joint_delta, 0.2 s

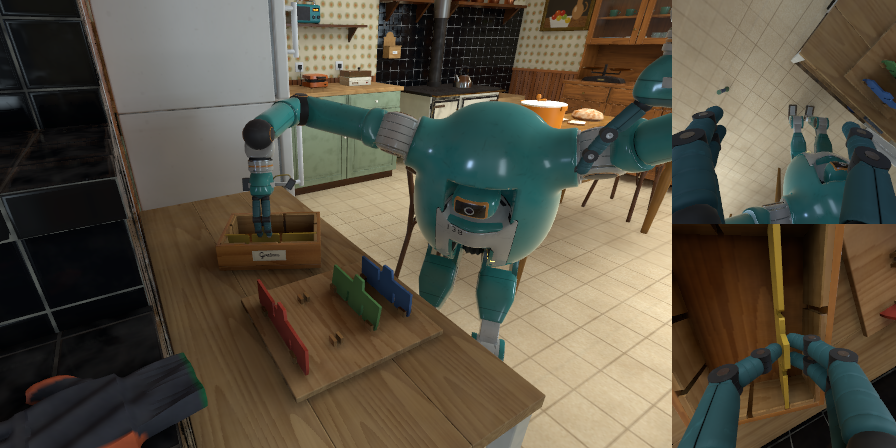R joints 140 129 -114 118 99 -76 -12, 391 -475 83, 17 10 -98, 87 45 20, 4, tips 0 -11 145, 12 10 146, -12 10 146. L joints 147 76 -75 94 -58 115 -31, 448 222 350, 0 0 -100, 0 -100 0, 126, tips 0 75 145, 12 -74 147, -12 -74 147. Torso joints 355. Camera 1078 41 512, -81 -38 -44, -42 91 0

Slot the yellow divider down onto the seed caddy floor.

R502502518499508481500505t500497499i500503499m500503499
